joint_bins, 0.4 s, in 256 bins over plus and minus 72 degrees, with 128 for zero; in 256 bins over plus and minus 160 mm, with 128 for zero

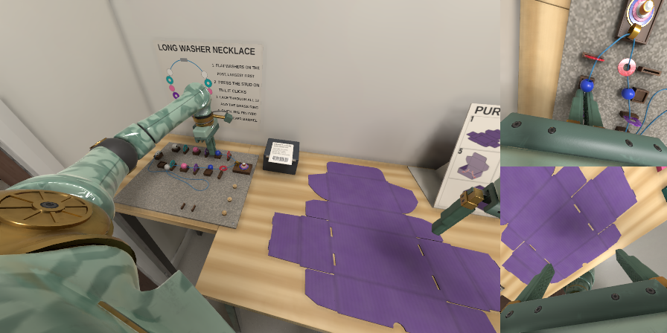R joints 116 39 -94 105 -113 113 -151, 468 -162 175, 0 0 -100, 0 -100 0, 110. L joints 52 60 -27 75 112 -125 -21, 501 515 26, 4 -8 -100, -91 -42 0, 4. Torso joints 299. Base. Head 38 42. Camera 147 52 453, 58 46 -67, 62 -79 0

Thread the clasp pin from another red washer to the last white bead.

128 128 128 128 128 128 128 255 126 131 130 126 130 129 123 1 128 128 128 128 128 128
